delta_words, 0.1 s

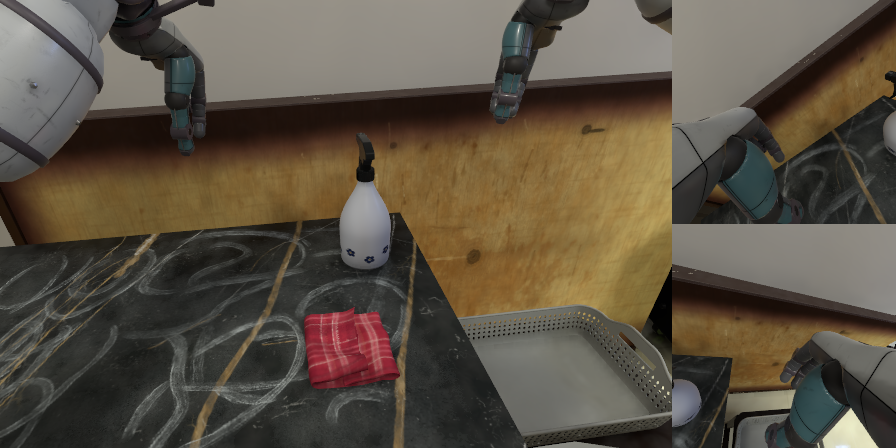R 251 170 637, -18 98 -9, 34 14 93, 63, tips 21 15 153, 30 99 155, 6 100 155. L -224 190 611, 0 100 -3, 7 -3 -100, 40, tips 22 -15 153, 22 -96 155, 8 -55 93. Camera 1228, -1 50 86, 100 3 0

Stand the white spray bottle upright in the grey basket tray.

R left 41 down 2 near 2 tipnear 2 cw 9 tipleft 3 close 17t500509500i500489500m500489500 L left 6 down 1 near 3 tipnear 1 cw 2 close 13t500491500i501512500m500500500
